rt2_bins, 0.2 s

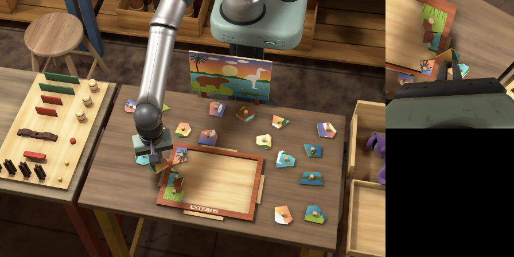R 676 -155 67, 0 0 -100, 43 -90 0, 11. Base. Camera 1502 222 1480, -55 -17 -81, -22 97 -5

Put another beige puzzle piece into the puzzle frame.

0 127 138 128 129 129 156 236 128 128 128
